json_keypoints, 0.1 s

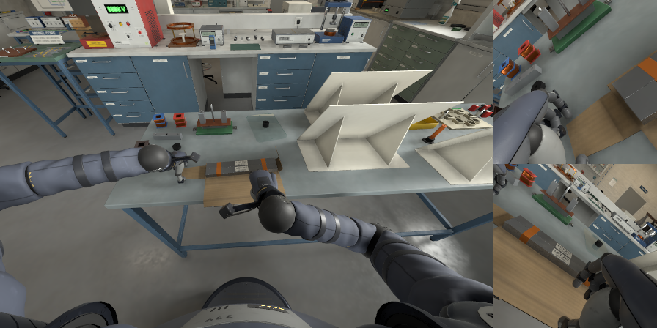R 428 -28 49, 29 4 -96, 95 10 30, 29, tips 15 16 124, 15 77 125, 6 43 74, -10 40 66, -21 39 60. L 535 243 2, 0 0 -100, -99 -11 0, 35, tips 15 -12 111, 15 -81 112, 6 -43 74, -10 -40 66, -22 -39 60. Base. Head 0 49. Camera 128 0 519, 66 0 -75, 0 -100 0
{"right": {"points": [392.7, -32.0, 163.3, 404.8, -30.1, 41.4, 451.2, -25.2, 55.9], "thumb": [14.6, 16.4, 124.2], "index": [15.2, 77.1, 125.2], "middle": [6.5, 43.4, 73.8], "ring": [-9.6, 39.9, 66.0], "little": [-20.9, 38.7, 59.7]}, "left": {"points": [535.0, 243.0, 121.9, 507.2, 239.9, 1.9, 562.1, 246.0, 1.8], "thumb": [15.2, -12.2, 110.6], "index": [15.2, -81.5, 112.0], "middle": [6.4, -43.3, 74.3], "ring": [-9.8, -40.3, 66.0], "little": [-21.7, -38.9, 59.8]}, "base": [0.0, 0.0, 0.000], "head": [0.000, 0.850]}

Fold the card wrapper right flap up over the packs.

{"right": {"points": [392.7, -32.1, 163.2, 404.8, -30.2, 41.4, 451.1, -25.3, 55.8], "thumb": [14.7, 16.4, 124.2], "index": [15.2, 77.2, 125.1], "middle": [6.5, 43.4, 73.9], "ring": [-9.7, 39.9, 66.0], "little": [-20.7, 38.6, 59.7]}, "left": {"points": [534.8, 243.0, 119.5, 507.0, 240.0, -0.4, 561.8, 246.1, -0.6], "thumb": [15.1, -12.0, 110.6], "index": [15.2, -81.6, 111.5], "middle": [6.4, -43.3, 74.4], "ring": [-9.9, -40.3, 66.4], "little": [-21.5, -38.9, 59.9]}}
